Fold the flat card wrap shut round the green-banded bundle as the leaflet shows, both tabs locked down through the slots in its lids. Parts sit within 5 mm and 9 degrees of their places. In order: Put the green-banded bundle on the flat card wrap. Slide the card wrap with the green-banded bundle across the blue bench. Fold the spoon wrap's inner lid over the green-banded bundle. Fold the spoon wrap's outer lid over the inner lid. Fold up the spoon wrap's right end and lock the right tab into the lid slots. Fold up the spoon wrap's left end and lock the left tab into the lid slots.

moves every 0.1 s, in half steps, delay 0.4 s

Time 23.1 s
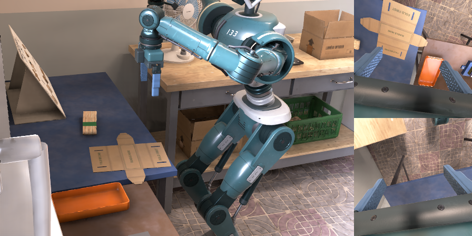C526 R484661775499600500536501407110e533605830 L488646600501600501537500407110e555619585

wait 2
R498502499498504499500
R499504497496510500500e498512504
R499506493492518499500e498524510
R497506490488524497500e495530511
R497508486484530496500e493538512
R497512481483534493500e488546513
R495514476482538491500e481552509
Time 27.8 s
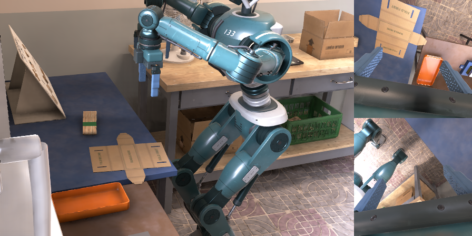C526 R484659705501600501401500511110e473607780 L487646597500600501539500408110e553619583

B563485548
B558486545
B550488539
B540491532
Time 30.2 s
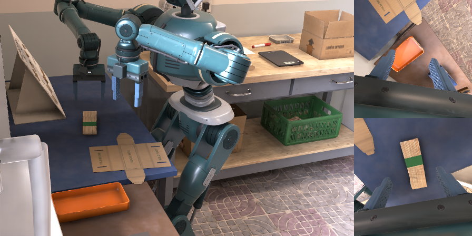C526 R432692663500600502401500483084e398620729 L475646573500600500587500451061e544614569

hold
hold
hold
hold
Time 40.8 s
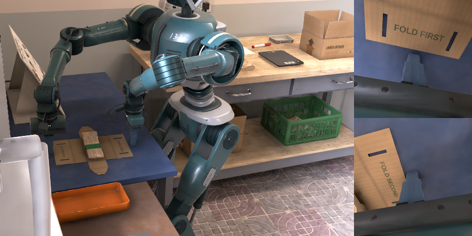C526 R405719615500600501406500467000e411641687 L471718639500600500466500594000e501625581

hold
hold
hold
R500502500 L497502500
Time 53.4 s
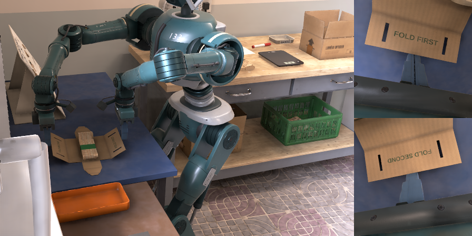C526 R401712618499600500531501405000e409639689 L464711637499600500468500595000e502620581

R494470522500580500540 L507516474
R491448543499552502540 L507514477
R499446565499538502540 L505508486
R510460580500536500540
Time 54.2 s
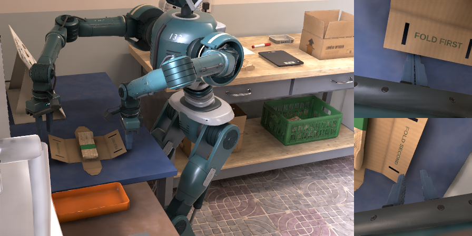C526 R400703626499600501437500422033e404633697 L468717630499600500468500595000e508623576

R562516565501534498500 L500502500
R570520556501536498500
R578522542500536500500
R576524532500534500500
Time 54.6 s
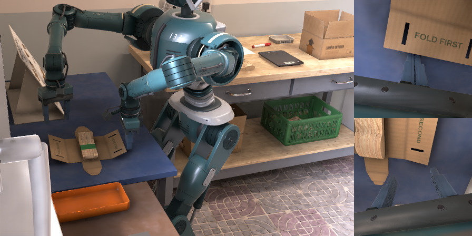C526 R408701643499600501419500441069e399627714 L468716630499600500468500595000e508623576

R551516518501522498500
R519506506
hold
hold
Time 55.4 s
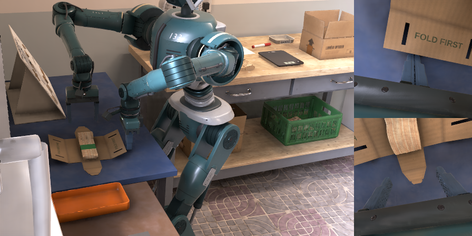C526 R427707655500600501405501469084e397627721 L468717630499600500468500595000e508623576

R498516499
hold
R500504500500500500460
R500504500500500500460
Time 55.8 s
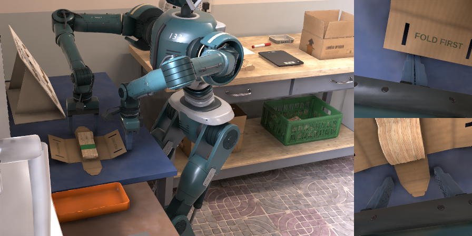C526 R427719654500600501405501469078e397633717 L468717630499600500468500595000e508623576

R499506502500500500460
R500506503500500500460
R500506503500500500490
R500506503500500500490
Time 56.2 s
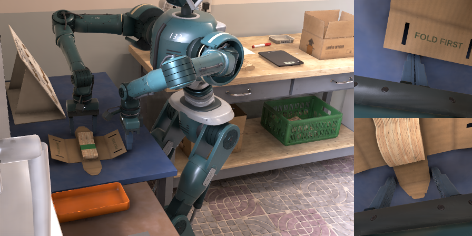C526 R427719653500600501405501469065e397634717 L468717630499600500468500595000e508623576

R500506503500500500490 L496500499
L490502496
L486498495
L484490494
L483482493
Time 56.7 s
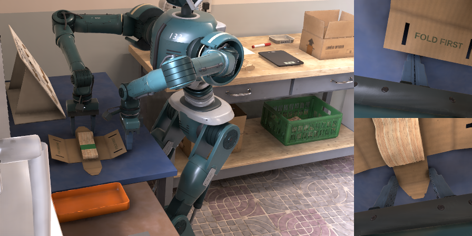C526 R427719653500600501405501469059e397634717 L468717630499600500468500595000e508623576

L477478493
L473478492
L470482492e492486509
Re501494496 L467486492500500503500
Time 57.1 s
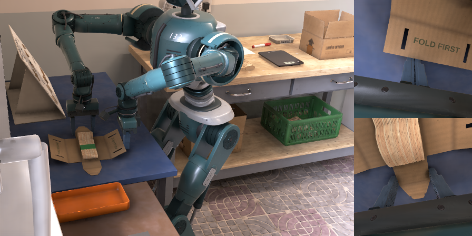C526 R427719653500600501405501470059e397634717 L465716629499600500468500595000e508623577

L465490491499500510500
L467490489500500518500
L468486488499498528500
L467478489501498530500
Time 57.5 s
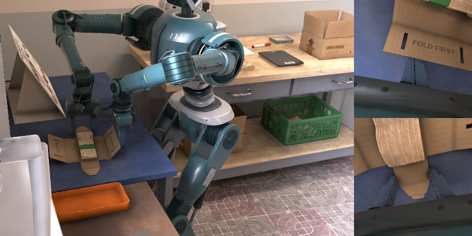C526 R427719654500600501404501471059e397634717 L461711627499600500468500595000e507620577

L468476491504500522500
L475480492505500512500
L486490495
hold
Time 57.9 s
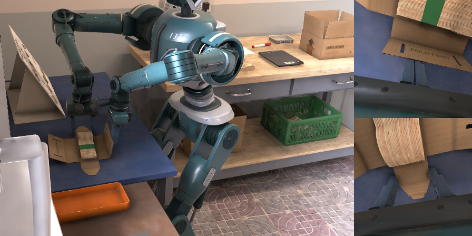C526 R427719654500600501404501471059e398633717 L454708625484599499468496595000e509619577

hold
hold
L481494494506502502500
L462488488510504504500
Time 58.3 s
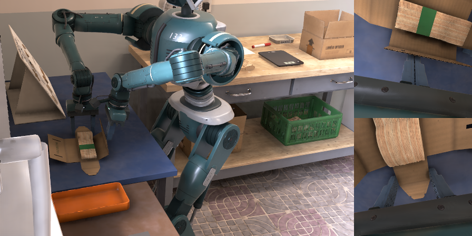C526 R427719654500600501404501471059e398633717 L451705624477597502468491594000e513618575

L454488483512504505500
L455496487510502504500
L458504487509500502500
L460510488
L468516491
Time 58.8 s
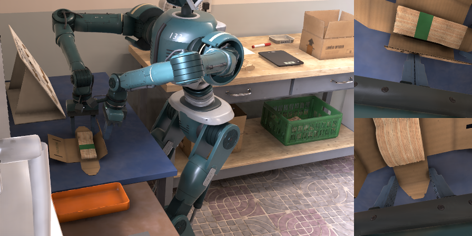C526 R427719654500600501404501471059e398633717 L447703623476597505469487594000e513619574

L478518494502500501500
L487518497
L491518498500500500500
L496518499
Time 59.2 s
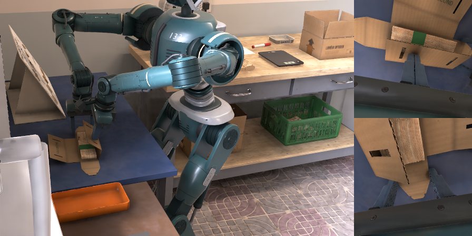C526 R427719654500600501404501471059e398633717 L438703621474596511470481594000e512622575

L500518500
L503516500
hold
hold
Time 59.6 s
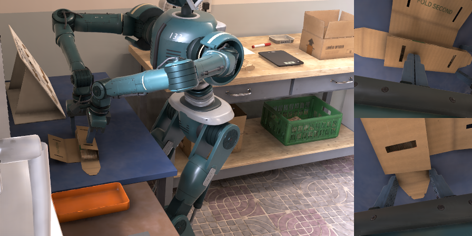C526 R427719654500600501405501470059e398633717 L435706619473596512471480594000e509625575

L507510501
R502506501500498500519 L510510504
L510510504
hold
R506506502
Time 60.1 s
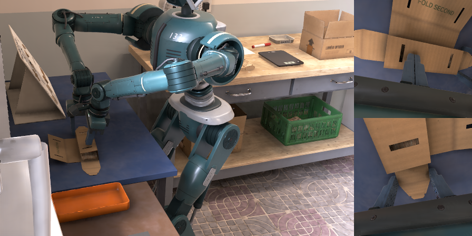C526 R427719654500600501405501470059e398633717 L434707619473596512471480594000e509626575

hold
hold
R500502500
R500490503491502498500
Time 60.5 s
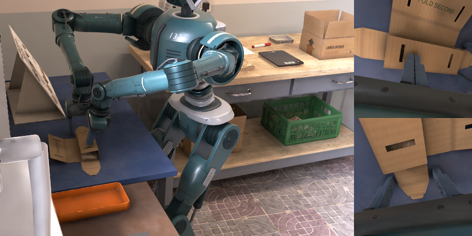C526 R427719654501600501405501470076e398633717 L435707620473596511471481594000e509625575

R495472503483504495460 L506510500500500500500
R467446498487504497460 L505510497491498511500e500486503
R438432488498502499460 L507510495483496520500e503480503
R417436473504500501460 L507510495478494526500
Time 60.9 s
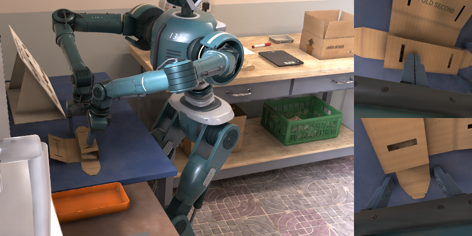C526 R427719654500600501405501469078e398633717 L435707620473596511471481594000e509625575

R409454458504500501460 L507510495478494526500
R404474445504500501460 L507512498476496527500
R407492440504500501460 L507512498478496526500
R416516432506500502500 L507512498480498523500
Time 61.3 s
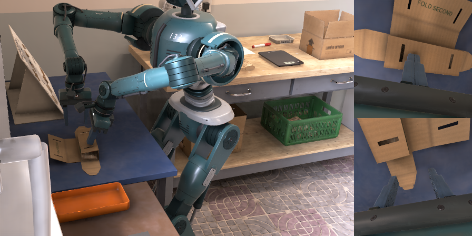C526 R419708653502600494404501472054e397629725 L435707620463593504471485595000e510623575

R430538425506500502500 L505512497484498518500e492522501
R463566430 L504512498491498511500e494516500
R496578444503500503500 Le497512500
R521560470 L506514500500500497500
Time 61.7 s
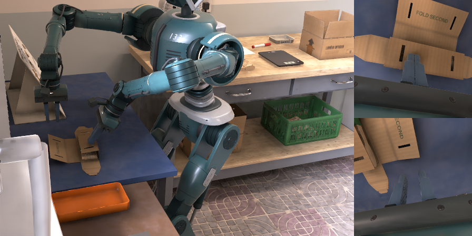C526 R400703642502600498404501472018e398628718 L436706620445583488471495595000e510625575

R532520494
R530496508
R523484507
R520480504
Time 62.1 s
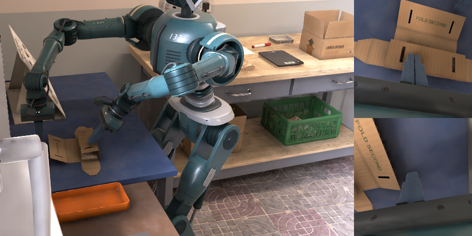C526 R394716629501600501404502472000e402637701 L436706619439577482470498596000e510628575

R524478505
R529480507
R533484508e499480502
R534490506502498494500
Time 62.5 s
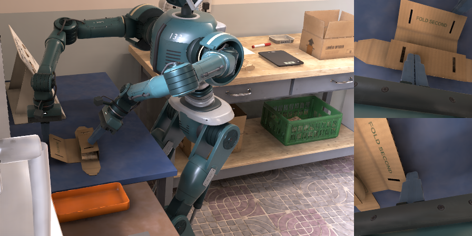C526 R399715630500600501404500472000e402637701 L436706619439577482471499596000e510628575

R536494508505498486500
R535494509504500474500
R535488509501500466500
R535482509497498470500
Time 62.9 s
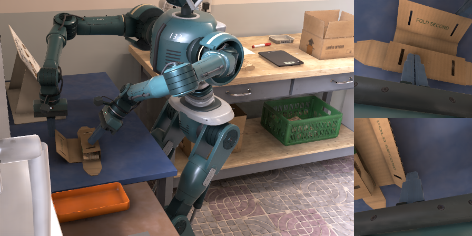C526 R405710631500600501404500472000e401633703 L436706619439577482471499596000e510628575

R535480509494498476500
R536482510492498479500
R535484509492500482500
R522490506494500489500
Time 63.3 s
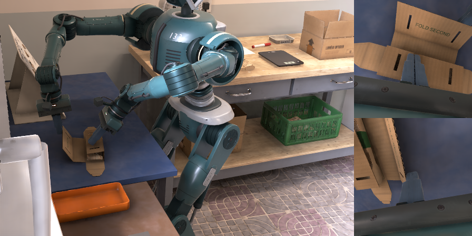C526 R412708633518598502406518471000e401634705 L436707619439578482471499596000e510628575

hold
hold
R500500500
hold
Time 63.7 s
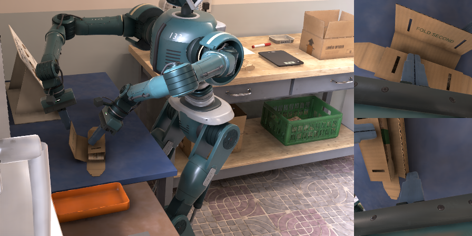C526 R419704635531595497409529469000e399635711 L436707619440578483471499596000e510628575

R497496500500502500500
R486470501499516502500
R482446503497528503500
R519450509493522502500
